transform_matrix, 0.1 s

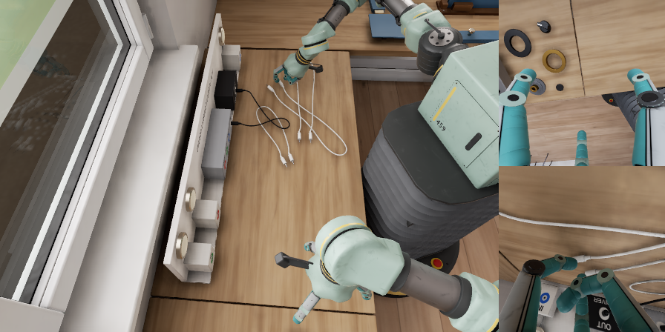R 351 -543 740, 31 -30 -90, 72 70 1, 25, tips 0 -16 140, -18 -10 95, -21 12 146. L 561 242 991, 0 0 -100, 0 -100 0, 142, tips 0 82 147, 71 -41 147, -71 -41 147. Base. Camera 716 337 1690, -11 -50 -86, -96 29 -4
right matrix: -0.629 0.715 0.306 0.351 0.650 0.699 -0.299 -0.543 -0.427 0.011 -0.904 0.740; gripper: 0.025; thumb: 0.000 -0.016 0.140; index: -0.018 -0.010 0.095; middle: -0.021 0.012 0.146
left matrix: 1.000 0.001 -0.002 0.561 0.001 -1.000 0.001 0.242 -0.002 -0.001 -1.000 0.991; gripper: 0.142; thumb: 0.000 0.082 0.147; index: 0.071 -0.041 0.147; middle: -0.071 -0.041 0.147
base: 0.000 0.000 0.000

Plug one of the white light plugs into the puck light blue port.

right matrix: -0.602 0.744 0.291 0.350 0.674 0.669 -0.314 -0.543 -0.429 0.007 -0.904 0.726; middle: -0.021 0.013 0.146
left matrix: 1.000 0.000 -0.002 0.561 0.000 -1.000 0.000 0.242 -0.002 0.000 -1.000 0.991
